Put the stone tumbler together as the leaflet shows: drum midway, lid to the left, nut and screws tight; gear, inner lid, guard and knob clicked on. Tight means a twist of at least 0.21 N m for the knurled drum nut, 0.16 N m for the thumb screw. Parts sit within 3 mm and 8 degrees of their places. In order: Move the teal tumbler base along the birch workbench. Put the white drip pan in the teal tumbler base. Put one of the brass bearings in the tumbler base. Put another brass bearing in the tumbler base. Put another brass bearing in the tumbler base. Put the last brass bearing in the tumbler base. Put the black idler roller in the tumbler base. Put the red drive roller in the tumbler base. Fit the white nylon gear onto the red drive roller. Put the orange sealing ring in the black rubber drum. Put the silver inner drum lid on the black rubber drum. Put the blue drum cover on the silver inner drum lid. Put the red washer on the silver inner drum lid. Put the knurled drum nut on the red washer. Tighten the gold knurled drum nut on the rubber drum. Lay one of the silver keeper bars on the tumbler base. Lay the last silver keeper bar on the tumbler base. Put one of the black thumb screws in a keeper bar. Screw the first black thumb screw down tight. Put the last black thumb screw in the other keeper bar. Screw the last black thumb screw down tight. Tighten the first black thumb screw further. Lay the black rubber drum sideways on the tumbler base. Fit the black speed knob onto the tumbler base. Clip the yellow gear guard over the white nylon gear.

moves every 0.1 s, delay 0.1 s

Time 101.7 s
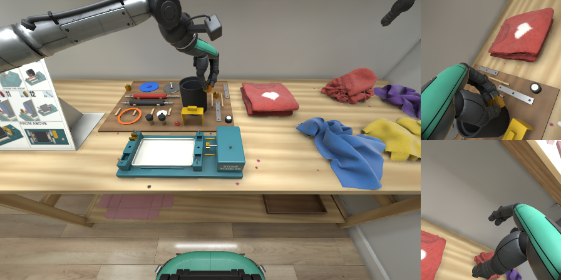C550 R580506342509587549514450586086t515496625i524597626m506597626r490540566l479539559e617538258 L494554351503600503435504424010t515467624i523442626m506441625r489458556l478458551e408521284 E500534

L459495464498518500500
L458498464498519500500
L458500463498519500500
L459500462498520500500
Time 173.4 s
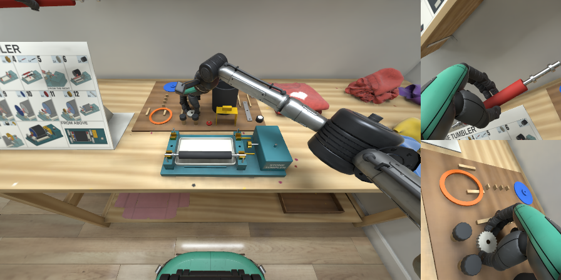C550 R479589361501600500428500570034t515521625i524569626m506570626r490540566l478539560e562550291 L417506344491587549515550415017t515470624i524438626m507437625r490457556l478458551e375517241 E500534

Rt500506499i500496499m500498499
Rt501513497i499494498m500495498r500500498l501500498
R501501499t502519495i499492497m500492497r500500497
R501499500t502520495i498491497m500492497r500500497l501501497
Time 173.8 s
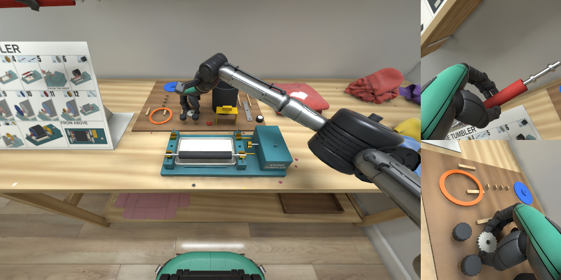C550 R479589361501600500429500570032t515521625i524568626m506570625r490540565l479539559e562550291 L417506344491587549515550415017t515470624i524438626m507437625r490457556l478458551e375517241 E500534

R500494500i498490497m499491497r500500497
R500488500r500500497l501500497
R500480499t501516497i499491498m500492498r500500497l500500498
R500476499t501513497i499492498m500493498r500500497l500500498
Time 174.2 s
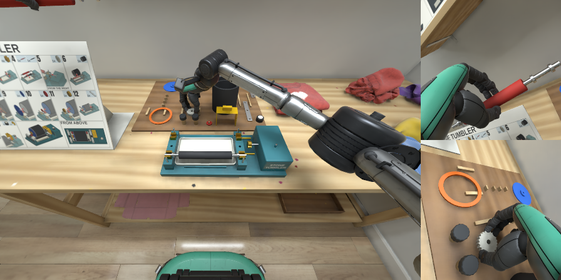C550 R480586361501600500429501570031t515522624i524568625m506570625r490540561l479539555e562549291 L417506344491587549515550415017t515470624i524438626m507437625r490457556l478458551e375517241 E500534

R500478500r500501497l500500498
R499484500t501514497l500501498
R500491500r500501498l500501498
Lt502489497
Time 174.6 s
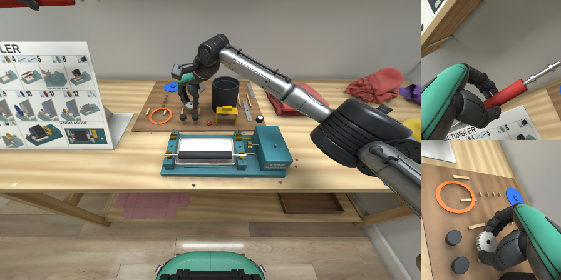C550 R480578361501600500429501570032t515522625i524568625m506570625r490541558l479540553e562545292 L417506344491587549515550415017t515470624i524438626m507437625r490457556l478458551e375517241 E500534

hold
Rr499501499l500501499
hold
R500493499500500501500t501517496i499491498m500492498r500501499 L503499499499501498500t502483494i499509496m499507497
R501482498499500503500t501518496r500501499 L509499500498501495500t502479493i499511496m499509497
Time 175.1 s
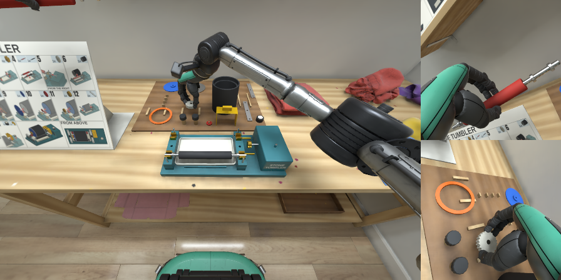C550 R480578361501600500429501570032t515522625i524568625m506569625r490542556l478542551e562545292 L417506344491587549515550415017t515470624i524438626m507437625r490457556l478458551e375517241 E500534

R502467498499500505500 L516499500496501490500t502478492i498512496m499510496
R503454497498500506500m500492497e505482502 L524499500494502485500t502478493
R503445497498500508500e505478502 L528499499492502482500
R503441496498500508500 L529498499492502482500
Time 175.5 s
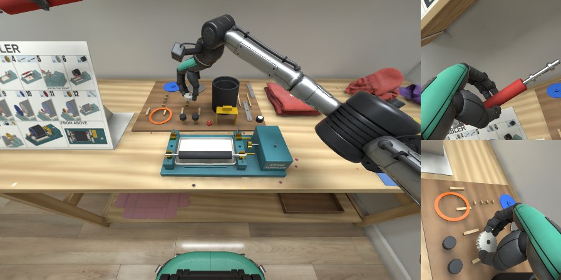C550 R480563360494600498429497570031t515522624i524567626m506569625r490543556l478542551e564538293 L425506343507590543520541411016t515470624i524439625m506438625r490457556l478458551e377514245 E500534

R503441496498500508500 L529499499492502482500
R503442496497500508500 L529500500492502481500
R503445497497500509500 L527504500492502482500
R503448496497500510500 L525511500493502484500
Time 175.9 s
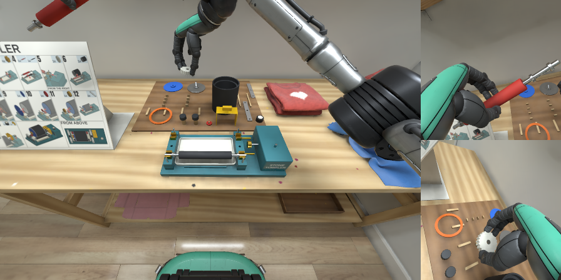C550 R481543359484599495429492570031t515522624i524567626m506569625r490543556l478542551e563532293 L436506343528590534526527407016t515470624i523439625m506438625r490457556l478458551e379513249 E500534

R504461495497500512500 L520525500494502487500e498506499
R506478493496500515500 L515541500496502490500e494512493
R508494493495500517500t501519495i499490497m500491497 L512553500497501492500
R508500493495501519500t502521495e523526496 L511558500497501493500
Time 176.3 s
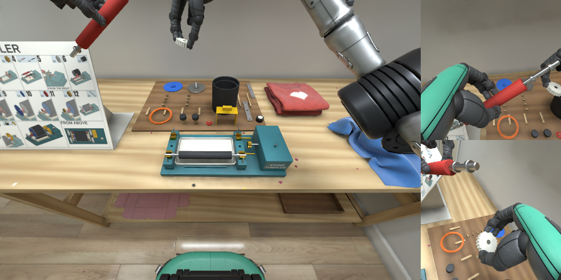C550 R482526356465593490432482571031t515522624i524567626m506569625r490543556l478542551e567532293 L446518343547585524527513405016t515470624i523439625m506438625r490457556l478458551e377517248 E500534

R508505493495500519500t502523494i498489497m500490496 L510558500497501493500
R508511492494500520500t502524493i498489497m500489496 L510557500497501493500
R507519492494500519500t502525493i498488497 L510558500497500493500
R506525492494500519500 L510558500497500493500
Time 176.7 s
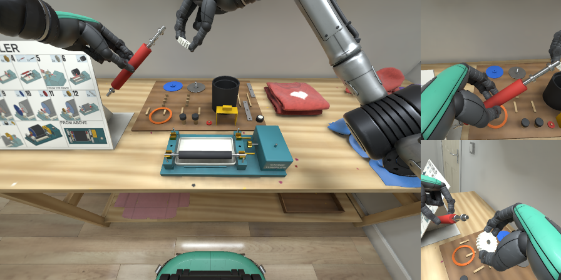C550 R484528353441579484439470573031t515522624i524567625m507569625r490543556l478542551e576546289 L450542343555581520527506404016t515470624i523439625m506438625r490457556l478458551e375524245 E500534

R502526492496500516500t502521495i498489498m499490497r500501500 L509552500497501494500
R496523493497500511500t502524494i498488497m499489497 L507540499498501495500
R491516494t502518496i498491498m499492498 L505524499499500497500e500502501
R490511495499499502500m500492497 L502511499
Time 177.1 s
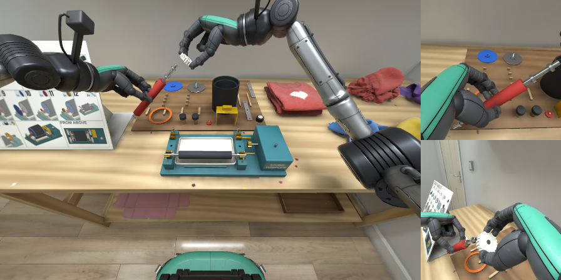C550 R484537350428566481446463575031t515522624i524567626m506569625r490543556l478542551e578557285 L454560342561577517526500404016t515470624i523439625m506438625r490457556l478458551e375528245 E500534

R493507497
R497503499i499491497
hold
hold
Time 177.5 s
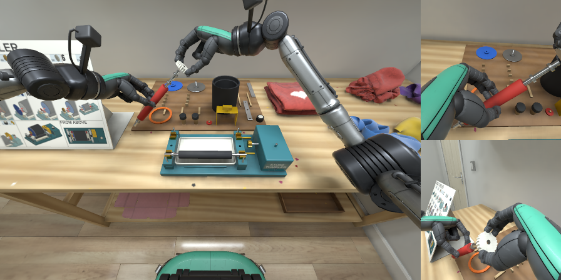C550 R481540349426565479446462575031t515522625i524567626m506569625r490543556l478542551e577559284 L454563342562577517527500404016t515470624i523439625m506438625r490457556l478458551e375528245 E500534

hold
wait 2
L500498499
hold
hold
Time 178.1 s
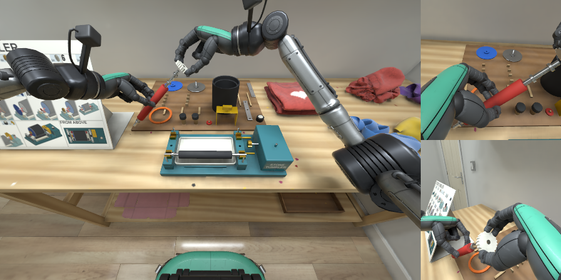C550 R481540349427565479446463575031t515522625i524567625m506569625r490543556l478542551e577559284 L454563342562577517527500404016t515470624i523439625m506438625r490457556l478458551e375528245 E500534

L500499500
R500500500
hold
R499499499501501499500
R497499498502501497500
R496498498502501496500
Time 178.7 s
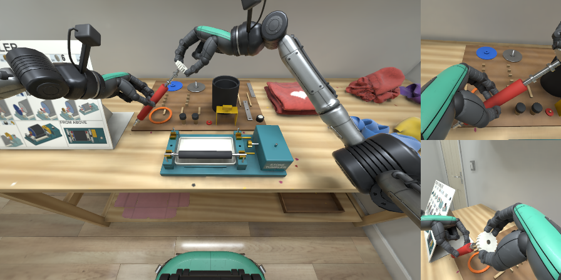C550 R481540349427566481446462575031t515522625i524567625m506569625r490543556l478542551e577559284 L454563342562577517527500404016t515470624i523439625m506438625r490457556l478458551e375528245 E500534

R496498497502501495500
R497498498502501496500
hold
hold
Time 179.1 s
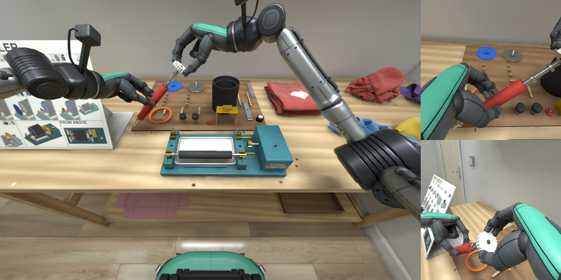C550 R480539349431570483445463575031t515522625i524567625m506569625r490543556l478542551e577557285 L454563342562577517527500404016t515470624i523439625m506438625r490457556l478458551e375528245 E500534

hold
hold
hold
R499500498
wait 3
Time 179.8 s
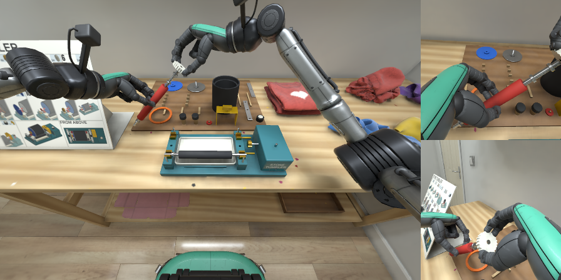C550 R479540348431570483445463575031t515522625i524567625m506569625r490543556l478542551e577557285 L454563342562577517527500404016t515470624i523439625m506438625r490457556l478458551e375528245 E500534

R500500500499500501500
R500501500499499503500
R499502500499499504500
R498502500499499503500
R497502499
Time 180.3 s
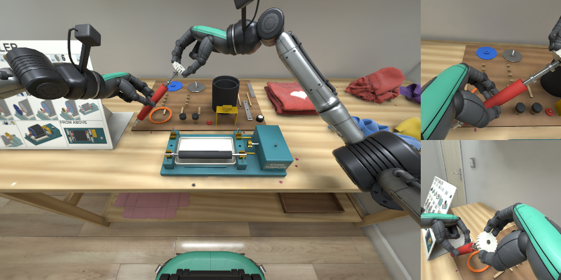C550 R479540348428567482446462575031t515522625i524567625m506569625r490543556l478542551e577559285 L454563342562577517527500404016t515470624i523439625m506438625r490457556l478458551e375528245 E500534

R497503499
R496503499
R496503499
R496503498
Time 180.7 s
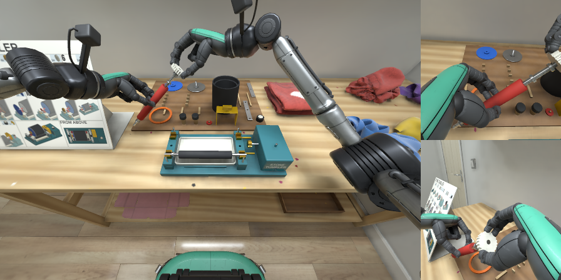C550 R477541348428567481446463575031t515522625i524567625m506569625r490543556l478542551e576559285 L454563342562577517527500404016t515470624i523439625m506438625r490457556l478458551e375528245 E500534

R496504498
R497503498
R497503499t502519495
Rt502522494i498489497m500490497
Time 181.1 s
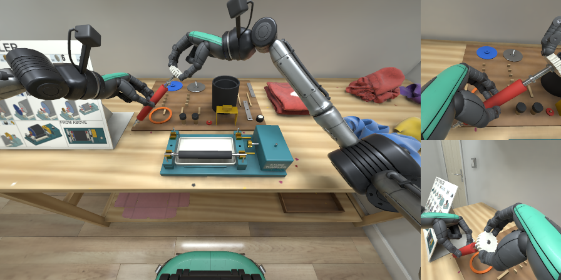C550 R476543348428567481446463575031t515522625i524567625m506569625r490543556l478542551e576560285 L454563342562577517527499404016t514470624i523439625m506438625r490457556l478458551e375528245 E500534

Rt502524494i498488497m500489497
R500500499t502525493
R502498500
R504496500m499489496e504496500
R504496501e504495500
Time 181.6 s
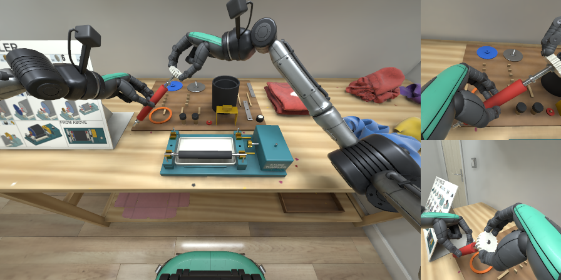C550 R477543348428567481446463575031t515522624i524567626m507569625r490543556l478542551e576560285 L454563342562577517527499404016t514470624i523439625m506438625r490457556l478458551e375528245 E500534

Rt501518496i499491498m499492498
R501498500m500492497
Rt502520495i499490497m500490497
Rt502522494i498488496m500489496
Rt502525493i498487496m500488496
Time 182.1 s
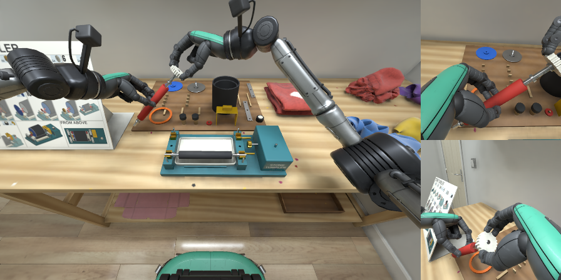C550 R477542348428567481446463575031t515522624i524567625m506569625r490543556l478542551e577559285 L455563342562577517527500404016t515470624i524439625m506438625r490457556l478458551e375528245 E500534

R501499499t501513497i499494498m500494498
R499500499t501500500i500501500m500501500
Rt500499500i500501500
R499500500t500499500i500502500m500502500
Rt500498500i500502500m500502500
R500500499t500498500i500503500m500503500
R502498499t500493500i500509500m500507500r500498503l501498502
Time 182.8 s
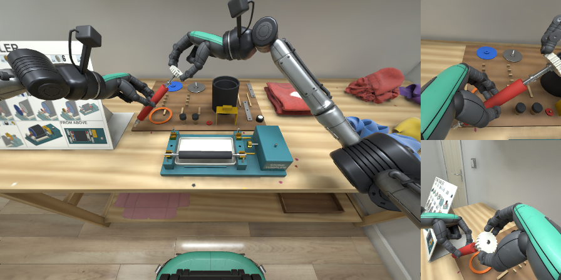C550 R477542348428567481446463575036t515520625i524570626m506572626r490543556l478542551e576559285 L454563342562577517527500404016t515470624i523439625m506438625r490457556l478458551e375528245 E500534

R504496500t500495500r500499503l501497503
R510490502t500498500r500498506l500498505
R518483504m500501500r500500504
R528477504501502499500r500500502l501500503 L504499498500501501500
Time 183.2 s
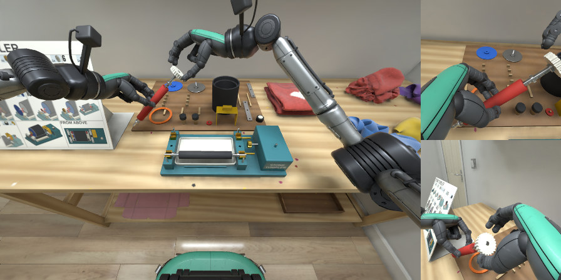C550 R480540349428567481446463575049t515515625i524579626m506579626r490541561l478539555e578558285 L454563342562577517527500404016t515470624i523439625m506438625r490457556l478458551e375528245 E500534

R537475502501506497500r500500502l501500502 L510498495499502504500
R543477498502510494500 L520497491499503509500
R547480495504514491500i500499500r500500502l500500502 L530497486498504514500
R549483493505516489500r500500502 L537498483498506517500
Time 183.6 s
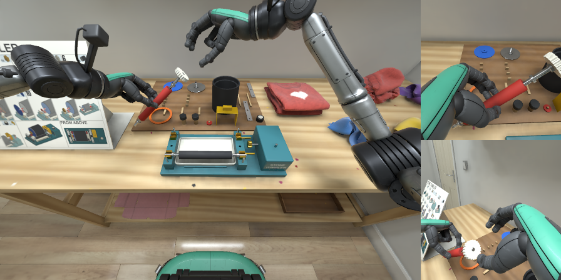C550 R493532350430570488450464579049t515515625i524579626m506579626r490541563l479539558e585554283 L458563341558580515525500403016t515470624i523439625m506438625r490457556l478458551e376527248 E500534

R550484493505517489500 L539497483498506517500
R549483493504517489500r500499501 L539497483498506517500
R548484493504517489500r500499501e530480480 L539498483497506517500e530478536
R548484493504517489500 L539498482497506518500e534475536
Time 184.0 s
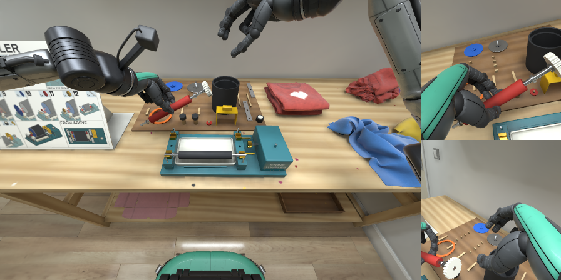C550 R513526348440580508464464586048t515515625i524578626m506579626r490541565l479539559e599548276 L472563334538592508516502401016t515470624i523439625m506438625r490457556l478458551e383521261 E500534

R548484493505517490500 L539498482498506518500e539477535
R548485493504517489500 L539499482498506518500e543479534
R548483493504517489500 L539500483497506517500e548479529
R548483493504517489500 L535505484498506515500e546482524
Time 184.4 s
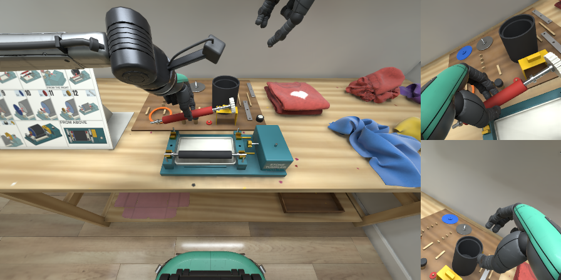C550 R536519346460587528483463591048t515515625i524578626m506579626r490540566l479539559e611539266 L489563325511599502506502400016t515470624i523439625m506438625r490457556l478458551e404510278 E500534

R548485493505517489500 L528512487498505512500e538492519
R547485494505517489500 L517516492499503508500e525499513
R546485495504517489500 L507517497
R547484495504517489500 L501512499
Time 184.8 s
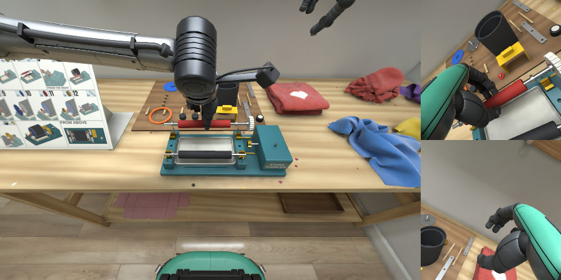C550 R554513345478589540497458591048t515515625i524578626m506579626r490540566l479539559e616535260 L498567321497600500501500400016t515470624i523439625m506438625r490457556l478458551e414508284 E500534

R547485494504517489500
R542487494504516490500
R533490496503512492500
R521494498502508495500
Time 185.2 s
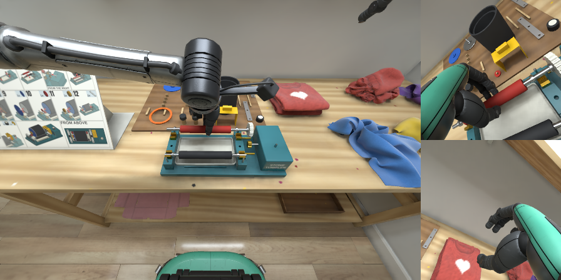C550 R574508343501588548512452587048t515515625i524578626m506579626r490540566l479539559e619532255 L498571321496600500500500400016t515470624i523439625m506438625r490457556l478458551e415509285 E500534

R509496499
Lt502477492m500509497
hold
R500500500
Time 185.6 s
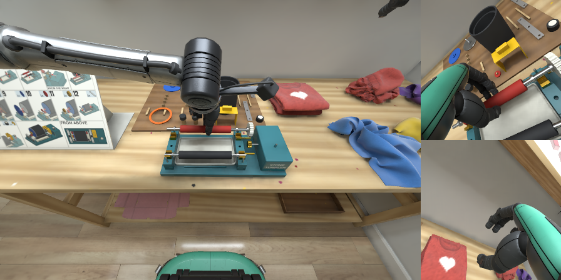C550 R579506342509587549516450585048t515515625i524578626m506579626r490540566l479539559e620531254 L498571321496600500500500400016t514469624i523438625m506438625r490457556l478458551e415509284 E500534

L500500500
L499505500500499503500
L498510500500499506500
L498511500
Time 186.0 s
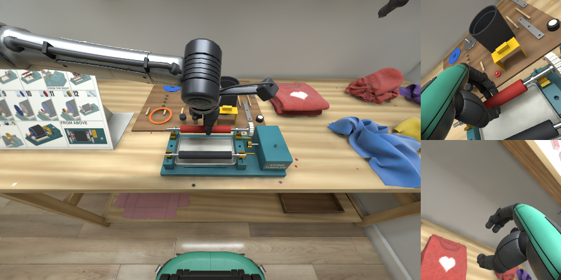C550 R579506343509587549516450585048t515515625i524578626m506579626r490540566l479539559e620531254 L498571321495600500501500400016t514469624i524438625m506438625r490457556l478458551e416509285 E500534

L499510500500500502500
L500508500
L502505500
L504501500
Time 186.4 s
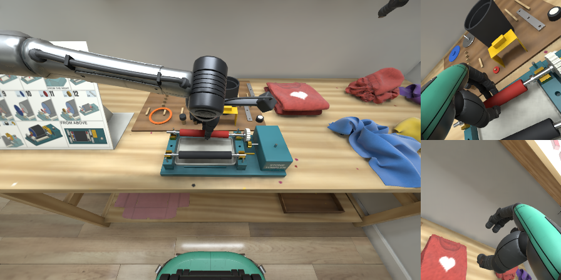C550 R579506343509587549516450585048t515515625i524578626m506579626r490540566l479539559e620531254 L498576321491600500501500400016t514469624i524438625m506438625r490457556l478458551e418511286 E500534

L504500500
L502501499500500498500
L500503499500500496500
L498504499500500496500
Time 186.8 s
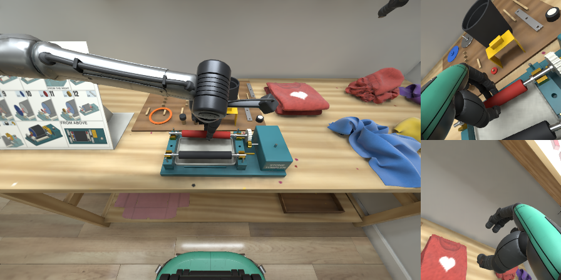C550 R579506343509587549516450585048t515515625i524578626m506579626r490540566l479539559e620531254 L499577321491600500501500400016t514469624i524438625m506438625r490457556l478458551e419511287 E500534

L498504500500500497500
Lt504478492i498511497m499510496
hold
hold
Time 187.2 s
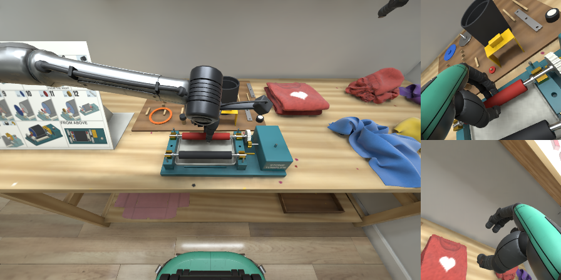C550 R579506343509587549516450585048t515515625i524578626m506579626r490540566l479539559e620531254 L498579321496600499501499400016t514469624i523438626m506438625r490457556l478458551e417513286 E500534

Lt503479492i499511496
L500500500t501490497i500505498m500505498
L500501500t500501500i499500500m501500500
Lt500501500i499499500m500499500
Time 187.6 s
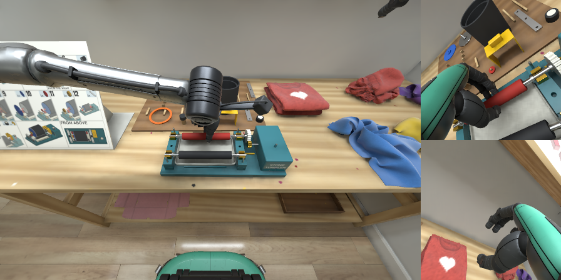C550 R579506343509587549516450585048t515515625i524578626m506579626r490540566l479539559e620531254 L498579321496600499501500400017t515469624i524438626m506438625r490457556l478458551e417513286 E500534

Lt500501500i500498500m500498500
Lt500501500i500498500m499498500
Lt500503500i500497500m500497500
L500497499t501506500i500494500m500495500r500501502l500500502
